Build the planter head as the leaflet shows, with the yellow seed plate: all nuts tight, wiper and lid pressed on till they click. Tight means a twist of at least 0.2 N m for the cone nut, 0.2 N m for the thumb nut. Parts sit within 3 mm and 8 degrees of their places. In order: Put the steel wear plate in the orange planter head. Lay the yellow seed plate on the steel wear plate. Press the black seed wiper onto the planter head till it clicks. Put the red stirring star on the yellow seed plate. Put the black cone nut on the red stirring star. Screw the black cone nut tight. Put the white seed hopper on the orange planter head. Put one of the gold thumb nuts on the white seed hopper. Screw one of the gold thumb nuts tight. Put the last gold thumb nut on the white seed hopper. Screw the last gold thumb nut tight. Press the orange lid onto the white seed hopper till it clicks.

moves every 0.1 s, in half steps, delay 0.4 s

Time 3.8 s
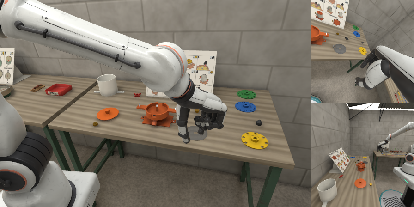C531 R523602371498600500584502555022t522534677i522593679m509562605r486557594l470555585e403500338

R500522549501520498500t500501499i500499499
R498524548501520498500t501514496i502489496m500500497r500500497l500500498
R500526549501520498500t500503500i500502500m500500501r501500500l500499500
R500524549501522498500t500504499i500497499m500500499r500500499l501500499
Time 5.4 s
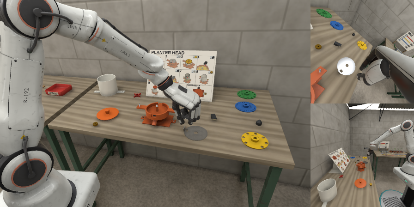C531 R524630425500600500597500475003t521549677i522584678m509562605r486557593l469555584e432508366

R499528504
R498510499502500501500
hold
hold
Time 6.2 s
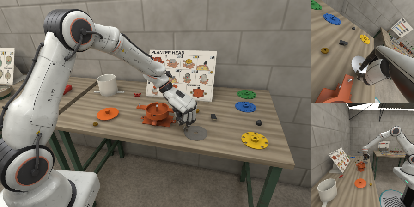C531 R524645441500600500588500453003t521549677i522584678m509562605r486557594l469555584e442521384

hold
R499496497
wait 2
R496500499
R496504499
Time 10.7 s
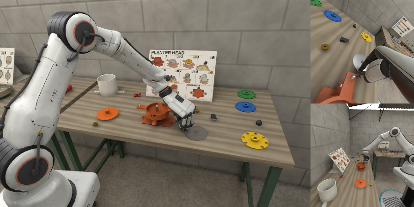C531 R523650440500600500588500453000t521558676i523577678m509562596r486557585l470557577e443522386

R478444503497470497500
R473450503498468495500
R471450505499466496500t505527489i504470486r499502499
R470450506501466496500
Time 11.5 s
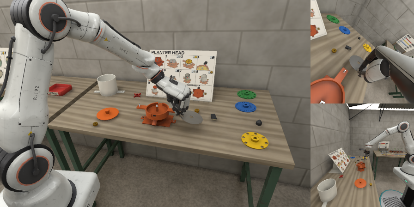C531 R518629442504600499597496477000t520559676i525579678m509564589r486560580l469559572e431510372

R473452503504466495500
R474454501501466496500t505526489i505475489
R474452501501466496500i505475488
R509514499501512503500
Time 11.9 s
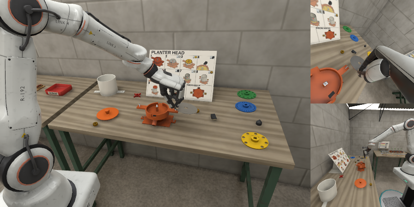C531 R512618444508600500599492507000t520559676i523578678m509564589r485561579l469559572e423505362

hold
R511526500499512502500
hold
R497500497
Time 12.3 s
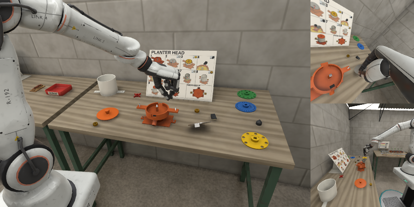C531 R506607445511599503594488532000t519562675i523575677m509564589r485561579l469559572e416501352

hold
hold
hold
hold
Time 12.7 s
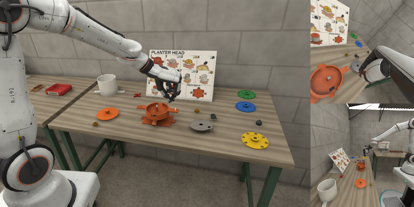C531 R509612444510599502597489521000t519561675i523575677m509564589r485561579l469559572e419502356

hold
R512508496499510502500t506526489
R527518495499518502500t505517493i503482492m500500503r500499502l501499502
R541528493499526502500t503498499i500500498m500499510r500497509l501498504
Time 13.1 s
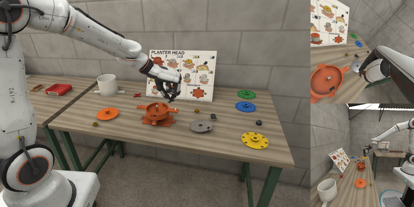C531 R509612445510599502597489521000t519561675i523575677m509564589r485561579l469559572e419502356

R547532493499532502500t502492501i499504501m500500510r501495509l501497510
R551534493501534503500t502487502i498510502m500499506r500498510l501498506
R551534493501534503500t501484502i498514502m500500503r500500506l500499503
R552534491499534502500t501483501i499517500m499500503r500500503l500500502
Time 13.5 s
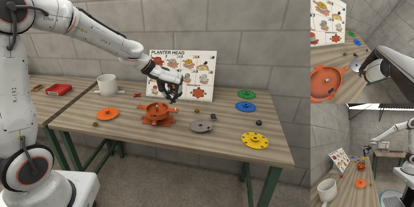C531 R511614444509600501598491515000t519561675i523575677m509564590r485561580l469559572e422503359

R551534493499534502500t500483500i499517500m499500503r500500502
R551532493499536502500t500485500i499515500m500500503l501500503
R551534493501536503500
R549534492502534501500i500504500m500499502
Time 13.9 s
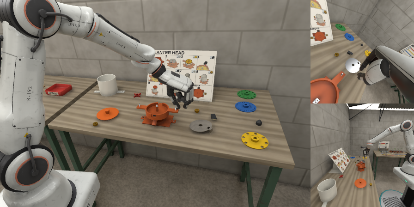C531 R522622442507600500599493490005t521548677i522585678m509563600r486557592l470556581e430508369

R550534490502534501500
R552534491501534503500
R551534493501532503500
R547530493500530500500
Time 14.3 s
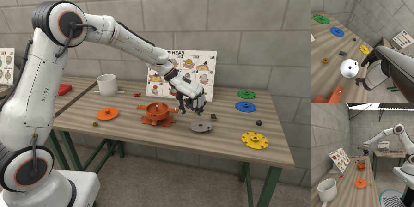C531 R534629441503600499593496463034t521529677i521605678m509563604r486557594l470556584e441517379

R539528492502528501500
R525528494502520501500
R514526496501510498500
R504514499
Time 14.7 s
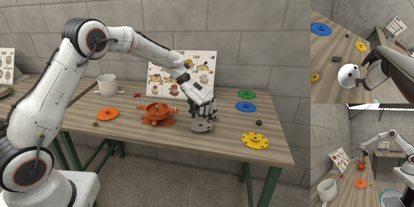C531 R545637439501600499581499441035t521527677i521606678m509562606r486557594l470556584e451528386

hold
hold
R498498499500500500500
hold
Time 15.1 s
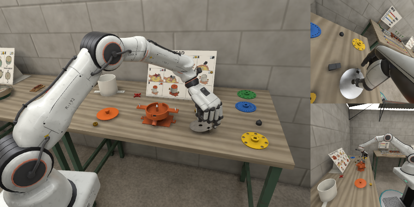C531 R551644438500600500570500429035t521527677i521606678m509562606r486557594l470556584e458538391

hold
R497498497
R497502497
R498506499499498497500
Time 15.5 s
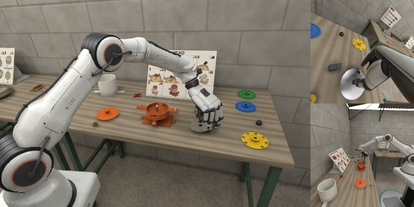C531 R552644438501600500570500429035t521527677i521606678m509562606r486557594l470556584e458538391

R498508499
R496508499
R497508497
R499508497
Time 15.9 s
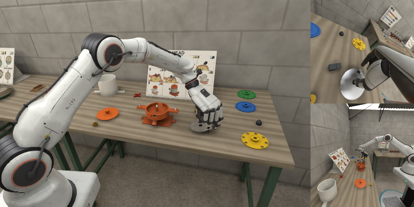C531 R551645438500600500570500429035t521527677i521606678m509562606r486557594l470556584e458538391

R499508497
R498508499
R498506499
R498506499
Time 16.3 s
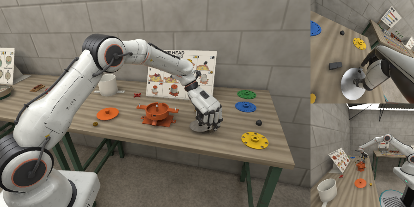C531 R551648438501600499571498429035t521527677i521606678m509562606r486557594l470556584e458539391

R496504499
R498498499
Rt500499500
hold
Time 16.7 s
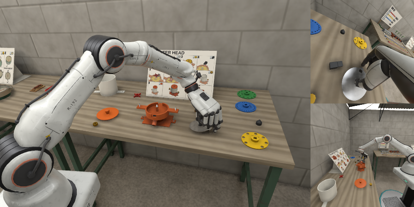C531 R552650438501600499571498429035t521528677i521606678m509562606r486557594l470556584e459540392

hold
Rt501498500
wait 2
R496496499
Ri500498500
Rt500499500i500494500
Rt499500500i500494500
Ri500494499
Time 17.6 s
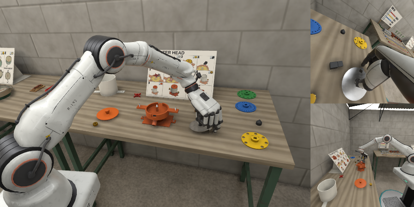C531 R552650438501600499571499429035t521528676i521606678m509562606r486557594l470556584e459540392

Ri500494499
Ri500495500
hold
Rt501503500i500499500r500500499
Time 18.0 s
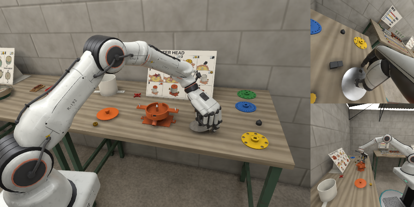C531 R551650438501600499571498429033t522527676i522602678m509562605r486557594l470556584e459540392

Rt500508499i500495498m500500497r500501497l500500498
Rt501512498i501491497m500499495r500500496l501500496
Ri501491498m500500495r500500496l501501496
R499498497t501510499i501490498m500500495r500500496l501501496
Rt500506500i500493499m500500495r500500496l501501497
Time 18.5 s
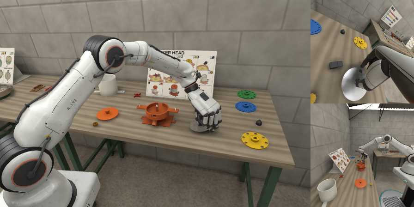C531 R551649438501600499571498429030t521528677i522597678m509562605r486557594l470556584e459540392

Rt500506500i500492499m500500496r500501496l500501497
Rt501508499i501490498m500500496r500501496l500501497
Rt501509499i502488498m500500496r500501496l500501497
hold
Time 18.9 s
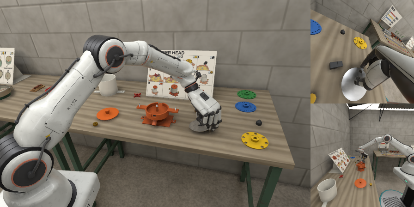C531 R552649438501600499571499429022t522535676i522594677m509562599r486557589l470557579e459540392

Rt500510498m500501497r499501497l500501497
R496504494498496499500
R494504487498492499500t501510498i501489497m500502498r499502498
R494504481498490499500
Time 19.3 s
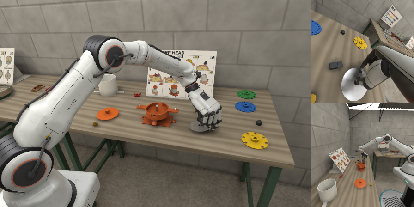C531 R552649438501600500571499429021t522535676i522594678m509561593r486558583l470558575e459540392

R495504479498490499500
R495504479498490499500t498511498r500502499
R497506480500488500500
R497506478500488500500
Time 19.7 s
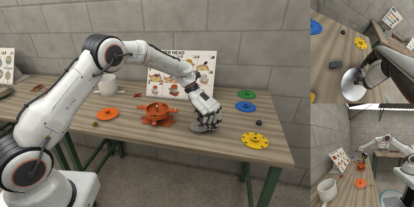C531 R551649438501600499573499431022t523534676i522593678m509563590r486559580l469559572e458539391

R495504477498490499500
R495504477498490499500
R495504479498488499500
R495506479498488499500
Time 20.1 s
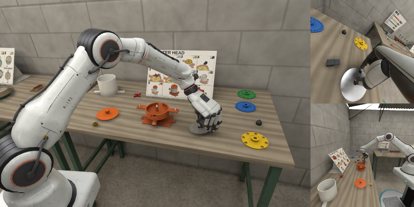C531 R551649435501600500577499436023t523534677i522593678m509564590r486561580l469559572e457534388

R495506479498490499500
R495504477498490499500
R495506477498488499500
R495506479498488499500
